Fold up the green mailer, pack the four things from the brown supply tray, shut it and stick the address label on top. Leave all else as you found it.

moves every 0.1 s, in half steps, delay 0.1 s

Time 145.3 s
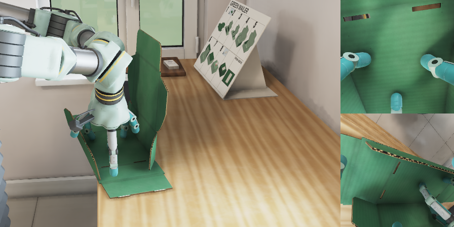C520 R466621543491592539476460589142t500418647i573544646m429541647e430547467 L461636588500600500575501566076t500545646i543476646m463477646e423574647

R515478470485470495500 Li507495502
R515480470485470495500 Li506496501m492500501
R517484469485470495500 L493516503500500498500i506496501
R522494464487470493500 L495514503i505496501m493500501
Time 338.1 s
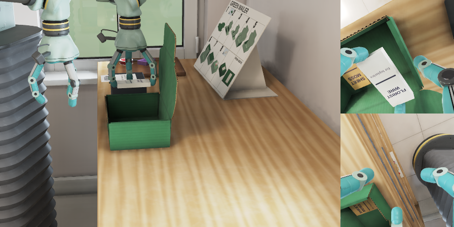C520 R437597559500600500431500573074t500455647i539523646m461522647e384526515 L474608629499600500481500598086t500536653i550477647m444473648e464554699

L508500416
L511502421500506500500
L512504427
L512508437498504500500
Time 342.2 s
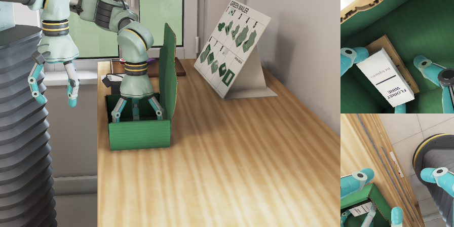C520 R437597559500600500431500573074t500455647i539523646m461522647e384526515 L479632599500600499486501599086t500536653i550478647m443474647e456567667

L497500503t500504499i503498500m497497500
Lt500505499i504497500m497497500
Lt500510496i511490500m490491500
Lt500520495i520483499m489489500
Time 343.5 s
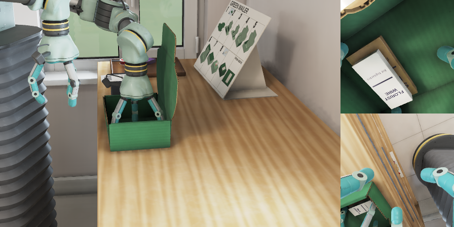C520 R437597559500600500431500573074t500455647i539523646m461522647e384526515 L479632599500600500486500599135t500568646i569458648m433460648e456567666

hold
Li508500497m489497496
Lm489498495
Li510500496
L499494504m488498494
L499490504i511500496m487498495
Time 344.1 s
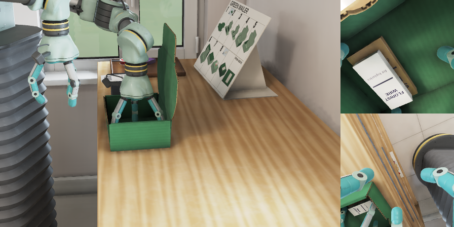C520 R437597559500600500431500573074t500455647i539523646m461522647e384526515 L479632599499600500486500599135t500568646i568459648m432459648e456567666

L499482504m487497495
L497474503i512499495m486497494
L497464503i513499495
L495454505i514498494
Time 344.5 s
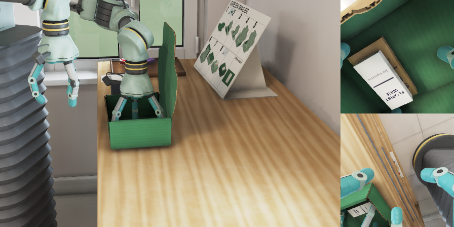C520 R437597559500600500431500573074t500455647i539523646m461522647e384526515 L479631600500600500486500599135t500568646i567460648m432459648e457566667

L494442507i515498494m485498494
L494432509i516497493m485498493
L489430520m484498493
L488436536i517497492
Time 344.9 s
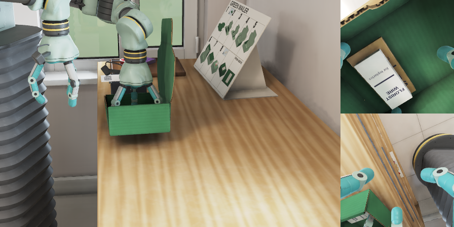C520 R437597559500600500431500573074t500455647i539523646m461522647e384526515 L478623600500600500486500599135t500568646i567460648m432459648e458561668

L485446560500498500500m483497492
L484456582500496500500i518497492
L482466599500494500500i518496492m482497491
L485476607500492500500
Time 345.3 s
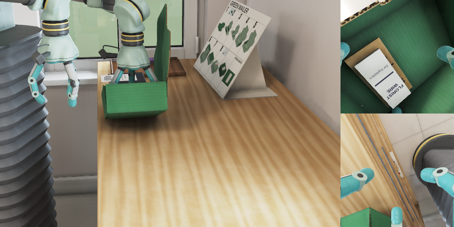C520 R437597559500600500431500573074t500455647i539523646m461522647e384526515 L476613608500600500485500599135t500568646i568460647m432459648e462556677

L487482614500492500500i519496491m481497491
L488486618500490500500i519497491m480496491
L490490594m479496490
L494494556i520497490
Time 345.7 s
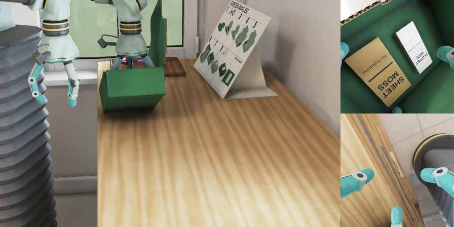C520 R437597559500600500431500573074t500455647i539523646m461522647e383526514 L474610626501600499481501598135t500568646i569459648m432460648e464555696

L496498526m479499490
hold
L500500508502498502500i519501492
Li519502492m478501490
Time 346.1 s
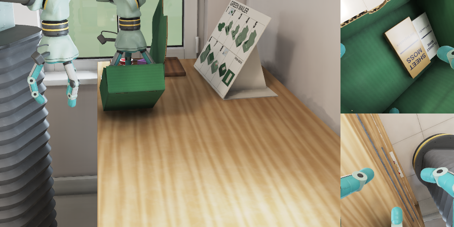C520 R437597559500600500431500573074t500455647i539523646m461522647e383526514 L474609632501600499480501598139t500568646i571456646m432455647e464555703

hold
Li519503492m477502490
L497502524502496500500t500499500i500507499m496508498
L493502558502492500500t500494500i492509500m505511500
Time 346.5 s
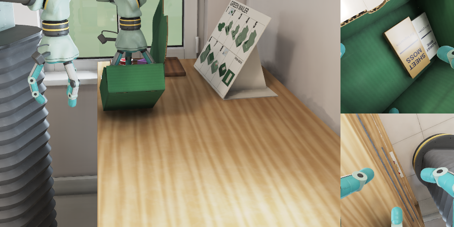C520 R437597559500600500431500573074t500455647i539523646m461522647e384526515 L474609632500600499480501598139t500568646i571456646m433454647e464555703

L488500594502490500500i490508500m508510500
L484496611500488500500i489505500m512506500
L481496615500490500500t500498500i489505500m511506500
L479498612500488500500t500498500i489506500m511506500
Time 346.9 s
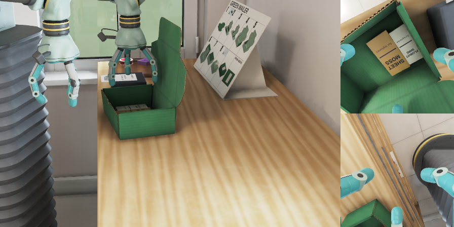C520 R437597559500600500431500572074t500455647i539523646m461522647e384526515 L473609645500600499475501597118t500562646i561465647m440466646e462555715

L480500610500490502500t500497500i489506500m511506500
L484498611502488502500t500496500i489506500m511506500
L490498612502488502500t500494500i490505500m505503500
L495498614502486500500t500493500i495503500m505503500
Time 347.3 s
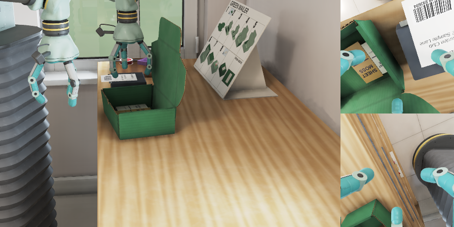C520 R437597559500600500431500573074t500455647i539523646m461522647e383526514 L470609663500600499469501595096t500559646i548472646m453473646e456556733

L499500616500482500500t500492500i497502500
L505502618500480500500t500502500i497502500m503502500
L506502620500478500500t500499500i491505499m508505499
L510500621500478500500t500493499i487508498m514508498
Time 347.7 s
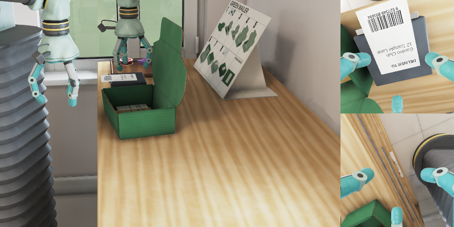C520 R437597559500600500431500573074t500455647i539523646m461522647e384526514 L470610682500600499460501592084t500552646i542476646m458476646e447555749

L510498621500478500500t500497500i502499500m499499500
L509498617500478500500t500497500
L508500614502478500500
L508502614502478500500
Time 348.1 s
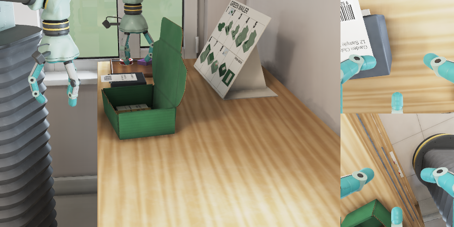C520 R437597559500600500431500573074t500455647i539523646m461522647e384526514 L472610703500600499449501586075t500549646i538478646m462478646e435553764

L510504615502476500500
L513504618500476500500
L515504616500478500500
L513506616500478498500
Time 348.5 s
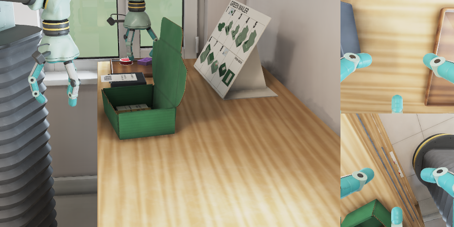C520 R437597559500600500431500573074t500455647i539523646m461522647e384526515 L473611722500600499438500578080t500548646i542476646m459476646e424552773

L510508611502480498500
L510510605502482498500
L508510594500484500500
L504510585500488500500
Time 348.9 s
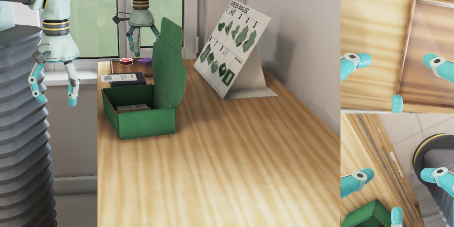C520 R437597559500600500431500573074t500455647i539523646m461522647e384526515 L476613741500600499429500570080t500548646i542476646m458476646e416550778

L501510578500490500500
L502512574502492500500
L505512571502492500500
L508514567500492498500
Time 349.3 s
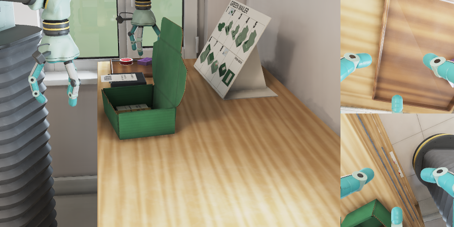C520 R437597559500600500431500573074t500455647i539523646m461522647e384526515 L477615755500600499424500565080t500548646i542476646m458476646e411549780

L508514567500492498500
L504514566500492498500
L501512568500492500500
L501512570500492500500
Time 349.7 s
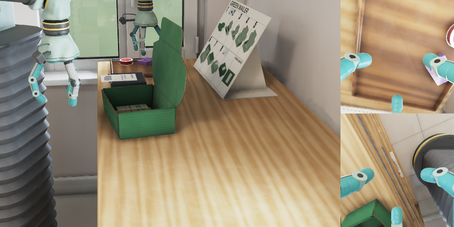C520 R437597559500600500431500573074t500455647i539523646m461522647e384526515 L479618766500600499421501562080t500548646i542476646m458476646e410549781

L503512570500492500500
L503512568502492498500
L502514564502492498500
L502518558
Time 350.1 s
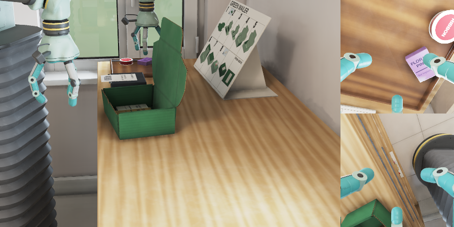C520 R437597559500600500431500573074t500455647i539523646m461522647e384526515 L479621778500600499419501558080t500548646i542476646m458476646e410550781

L501522551500496500500
L500524537
L498524526500498500500
L497518516
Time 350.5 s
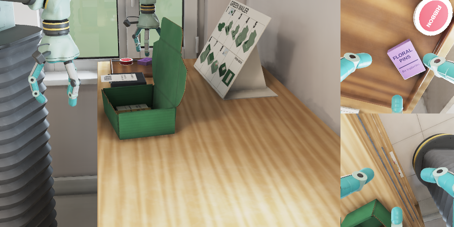C520 R437597559500600500431500573074t500455647i539523646m461522647e384526515 L480624787500600499417501556080t500548646i542476646m458476646e411551780

L496512509
hold
hold
hold
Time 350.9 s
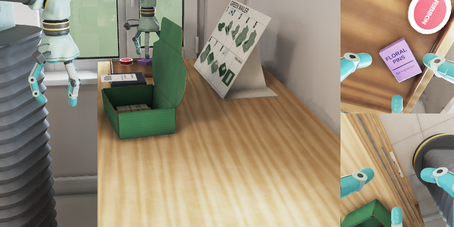C520 R437597559500600500431500573074t500455647i539523646m461522647e384526514 L480628790500600499417500555080t500548646i542476646m458476646e412552780

hold
hold
L498496498
L497496495
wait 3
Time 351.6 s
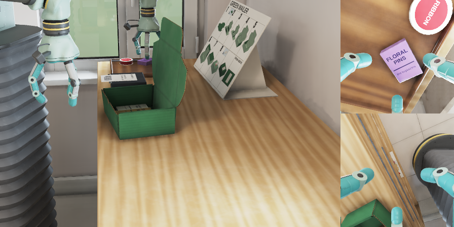C520 R437597559500600500431500573074t500455647i539523646m461522647e384526515 L480628789500600499417500555080t500548646i542476646m458476646e412552780

L498498498
L498502498
L498508498
L497512497
L497514497e509500496
L497514497
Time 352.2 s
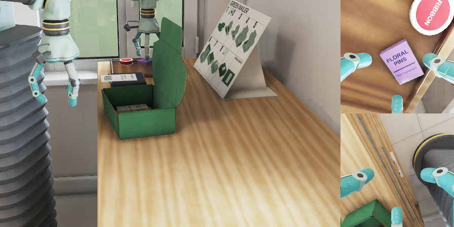C520 R437597559500600500431500573074t500455647i539523646m461522647e384526515 L480629789500600499417500555080t500548646i542476646m458476646e412552780

L500512498
L498512498
L498510500
L496508499
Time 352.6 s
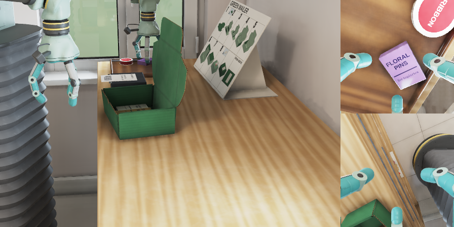C520 R437597559500600500431500572074t500455647i539523646m461522647e384526514 L480632789500600499417500555080t500548646i542476646m458476646e413552779

L496508499
L498508500
L498508500
L500506500
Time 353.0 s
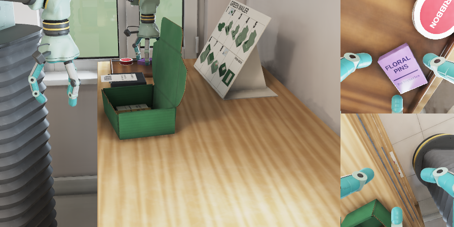C520 R437597559500600500431500573074t500455647i539523646m461522647e384526514 L480634789500600499417500555080t500548646i542476646m458476646e413553779

hold
L498498498
hold
Lm500500501
Lm500500501
hold
Lt500495500i496502500m504502500
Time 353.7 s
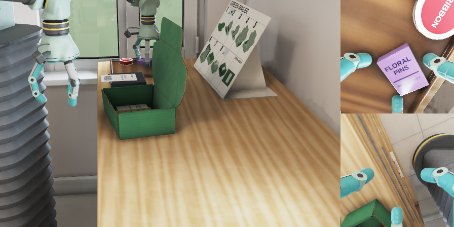C520 R437597559500600500431500573074t500455647i539523646m461522647e384526514 L480635789500600499417500555080t500548646i542476646m458476647e414553779

hold
Lt500495500i496502500
Lt500495500i496502500m504502500
Li496502500m504502500
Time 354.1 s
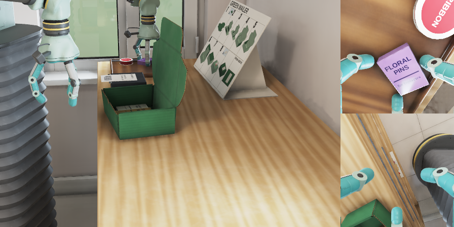C520 R437597559500600500431500573074t500455647i539523646m461522647e384526514 L480635789500600499417501555072t500543646i538478646m460477646e414553779

Lt500495500i496502500m504502500
Lt500496500i496502500m504502500
Lt500495500i496502500m504502500
Lt500501500i501500500m504502500
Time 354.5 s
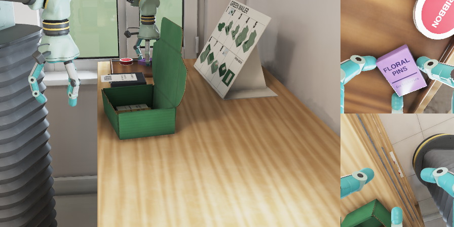C520 R437597559500600500431500573074t500455647i539523646m461522647e384526514 L480635789500600499417501555064t500538646i534480646m463479646e414553779

Lm504502500
Lm504502500
Li501500500m504502500
Lm504502500
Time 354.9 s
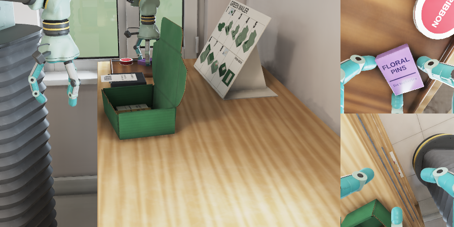C520 R437597559500600500431500573074t500455647i539523646m461522647e384526514 L480635789500600499417501555063t500539646i535480646m466480647e414553779

Lm504502500
Lm504503500
Lm504503500
Lm504503500
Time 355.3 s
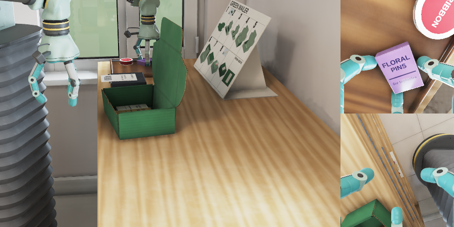C520 R437597559500600500431500573074t500455647i539523646m461522647e384526514 L480635789500600499417500555061t500539646i535480646m469482647e414553779

Lm504502500
Lm504502500
Lm504502500
Lm504502500
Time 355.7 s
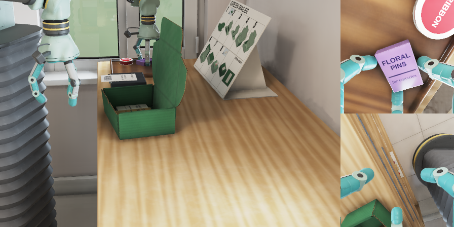C520 R437597559500600500431500573074t500455647i539523646m461522647e384526514 L480635789500600499417500555059t500539646i535480646m472484647e414553779

L496496499m504502500
L496492499m504502500
L496486499m504502500
L496480499m504503500
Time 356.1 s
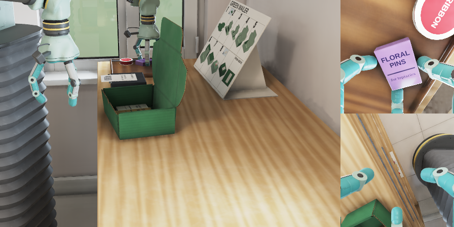C520 R437597559500600500431500573074t500455647i539523646m461522647e384526514 L480635789500600499417500555056t500539646i535480646m476486647e414553779

L497476497m504503500
L498474498m505503500
L498478498m505502500
L498484500m505502500
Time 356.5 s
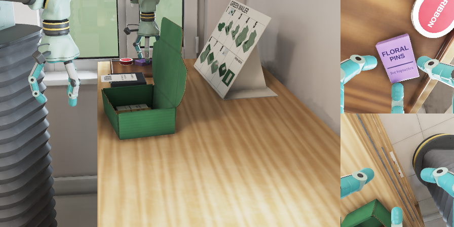C520 R437597559500600500431500573074t500455647i539523646m461522647e384526514 L480631789500600499417500555052t500539646i535480646m480489647e413552779

Lm505503500
Lm505503500
Lm505503500
Lm505503500
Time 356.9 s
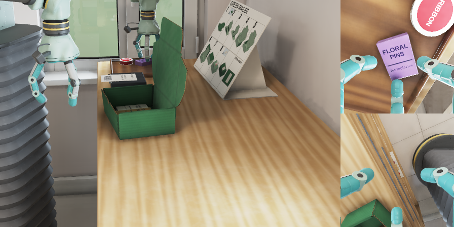C520 R437597559500600500431500573074t500455647i539523646m461522647e384526514 L480630789500600499417500555048t500539646i535480646m486492647e413552779

Lm505503500
Lm505503499
Lm505503499
Lm505503500
